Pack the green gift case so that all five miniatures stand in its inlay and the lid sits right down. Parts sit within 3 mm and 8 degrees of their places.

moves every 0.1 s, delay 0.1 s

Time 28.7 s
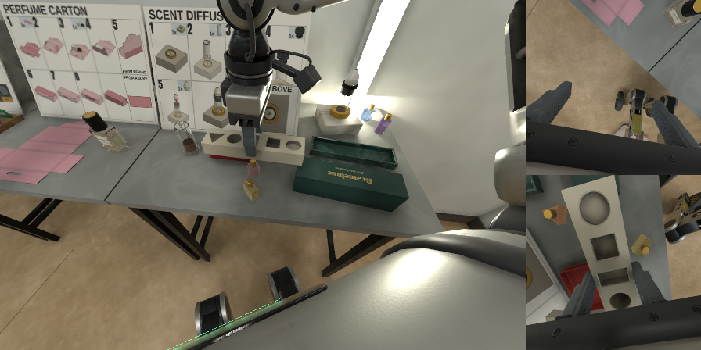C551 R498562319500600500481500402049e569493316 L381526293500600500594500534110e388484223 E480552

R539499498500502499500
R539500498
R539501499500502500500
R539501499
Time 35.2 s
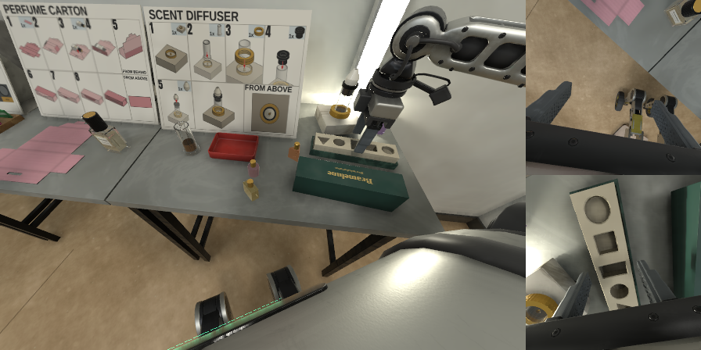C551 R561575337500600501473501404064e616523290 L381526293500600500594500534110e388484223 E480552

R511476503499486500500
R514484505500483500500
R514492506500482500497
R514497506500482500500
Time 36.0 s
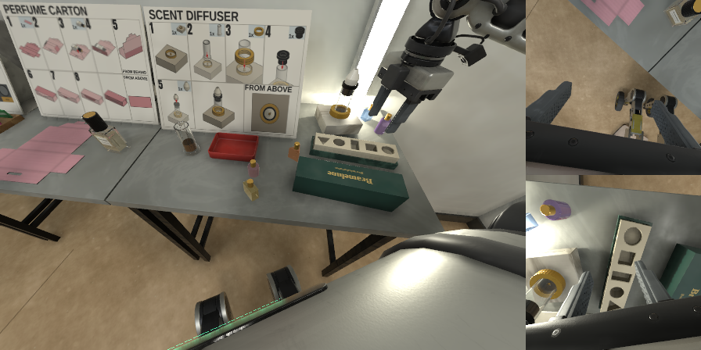C551 R572563341499600500521500402054e618524287 L381526293500600500594500534110e388484223 E480552

R515499506500482500496
R515498506500482500500
R514498507500482500496
R514500509500482500500
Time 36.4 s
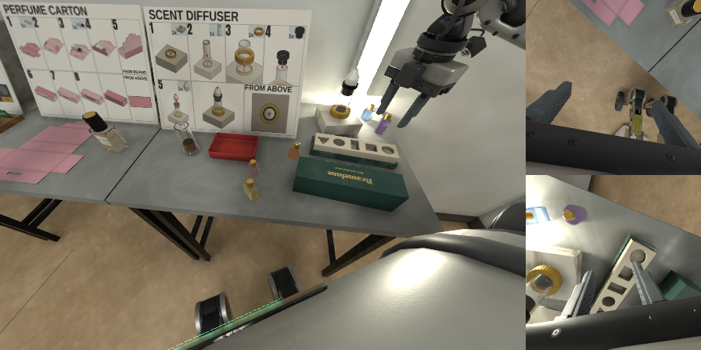C551 R579563343499600500547500412046e619525286 L381526293500600500594500534110e388484223 E480552

R514502512500482500496
R513503515500482500500
R513504518501482499497
R513505521501482499500
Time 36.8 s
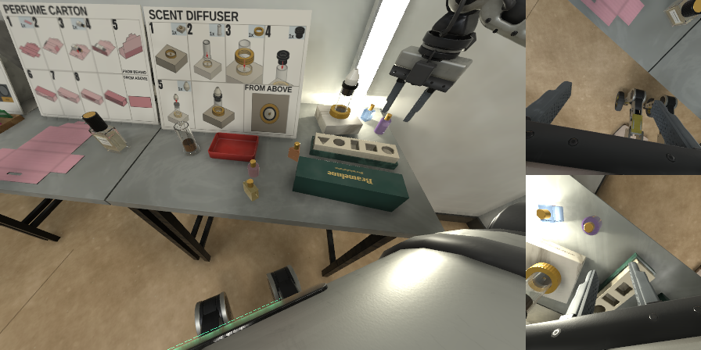C551 R585563349499600499568500427039e618524287 L381526293500600500594500534110e388484223 E480552

R513507523500482500497e493491510
R511506522500484500500e492489512
R510504519501486500500e493491510
R507504514501489500500
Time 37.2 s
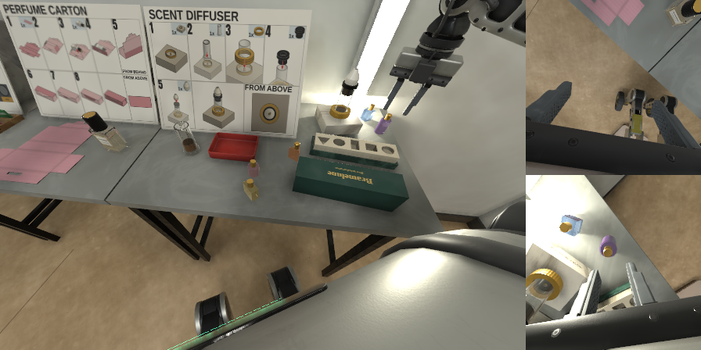C551 R590566358500600499584500446036e615521291 L381526293500600500594500534110e388484223 E480552

R505503511500493500500
R503502506500497500500
hold
hold
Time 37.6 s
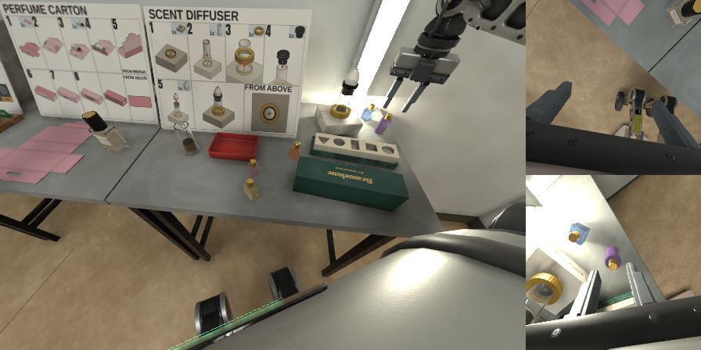C551 R592567362499600499589500454036e613519294 L381526293500600500594500534110e388484223 E480552

hold
R499503500
R499507500
R500511500500499499500
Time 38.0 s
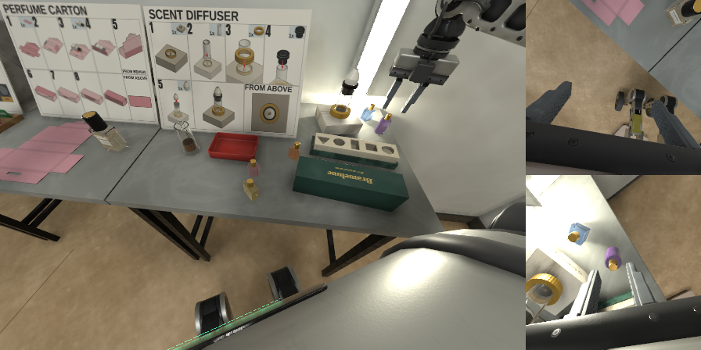C551 R592568362499600500589500454036e613519293 L381526293500600500594500534110e388484223 E480552

R500513500
R499512500
R499511500
R500509501501500500500
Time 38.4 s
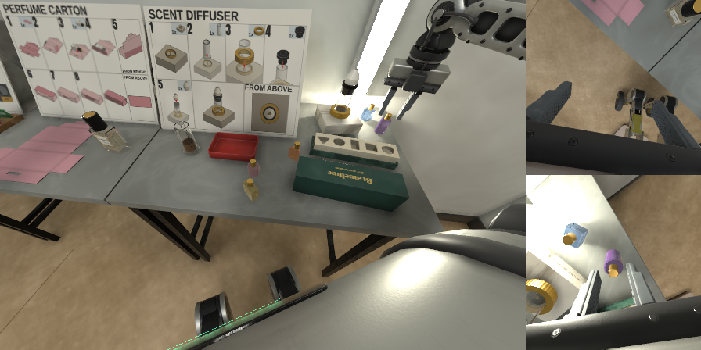C551 R591573362500600500589500455036e614520293 L381526293500600500594500534110e388484223 E480552

R501506500
R501503500
hold
hold
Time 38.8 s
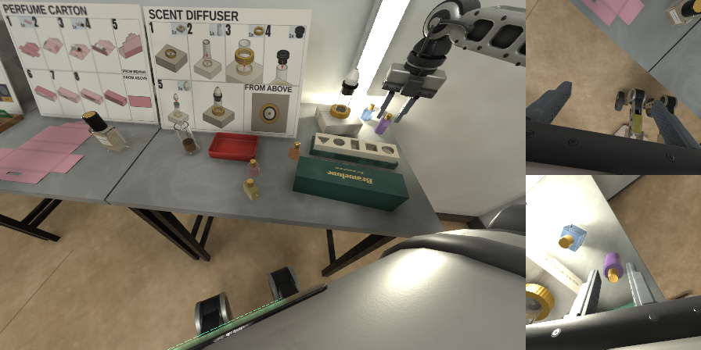C551 R592575362500600500589500455036e614521293 L381526293500600500594500534110e388484223 E480552

hold
R499500500500500500495
hold
R500500500500500500495
hold
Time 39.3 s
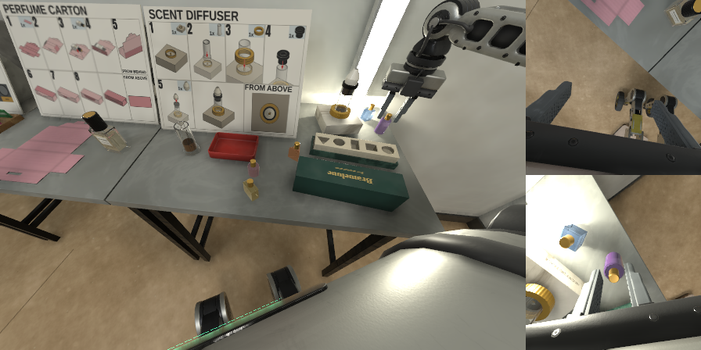C551 R592575362500600500589500455031e614521293 L381526293500600500594500534110e388484223 E480552

R500500500500500500495
hold
R500500500500500500495
hold
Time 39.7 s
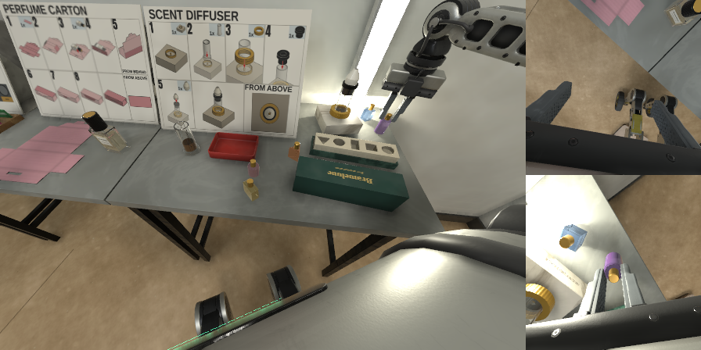C551 R592575362500600500589500455021e614521293 L381526293500600500594500534110e388484223 E480552

R500500500500500500495
hold
R500500500500500500496
hold
R500500500500500500496
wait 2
R500493500
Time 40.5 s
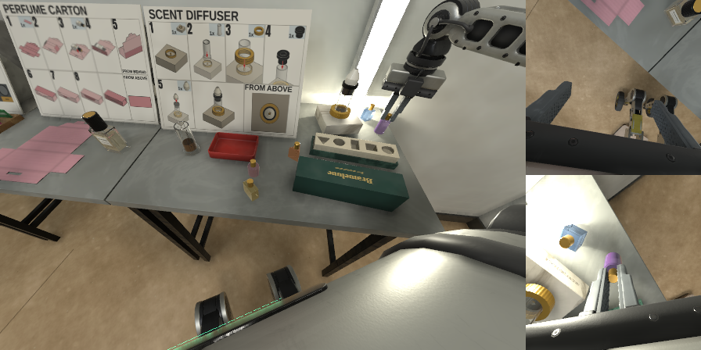C551 R592575362500600500589500455013e614521293 L381526293500600500594500534110e388484223 E480552

R500486499
R500477499
R499473499
R492472495
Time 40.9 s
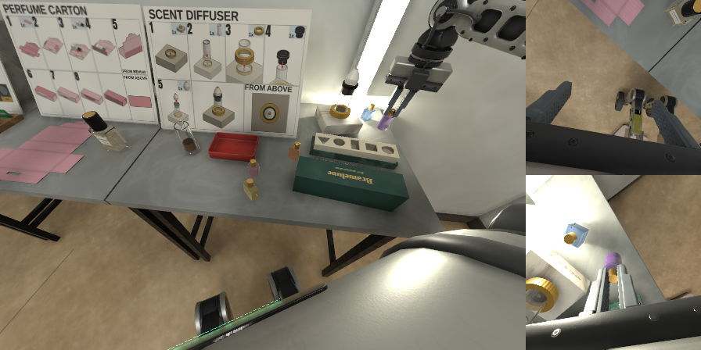C551 R592570362500600501589500455013e614520293 L381526293500600500594500534110e388484223 E480552

R484476491499499500500
R476485487499498500500
R472494484500498500500
R471499483500498500500
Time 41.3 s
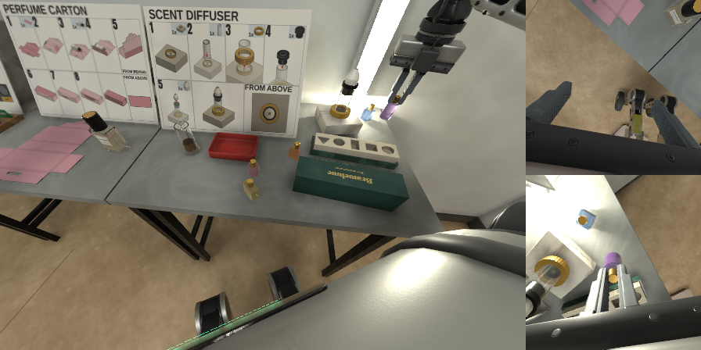C551 R585560358500600500590500456013e613518293 L381526293500600500594500534110e388484223 E480552

R470499483
R469499483499498501500e499494500
R470499483
R470499484500498500500
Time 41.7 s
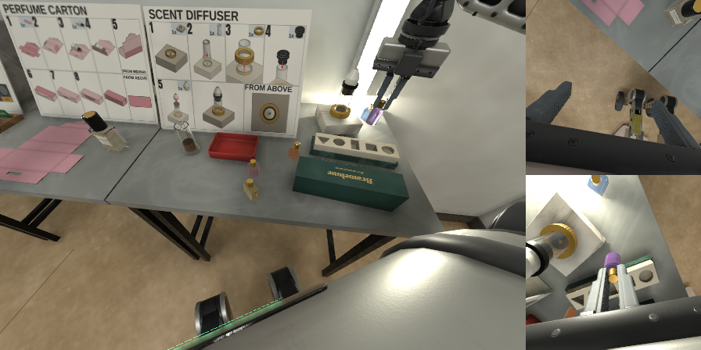C551 R572560351500600500591500458013e613518293 L381526293500600500594500534110e388484223 E480552

R470500483500498500500
R470500482
R471502483500498501500
R476506486
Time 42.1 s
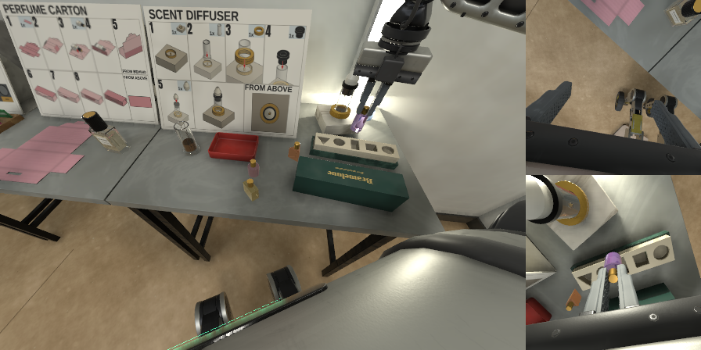C551 R560559344501600500592500461013e612515295 L381526293500600500594500534110e388484223 E480552

R482510490
R490512494
R497512498
R500507500
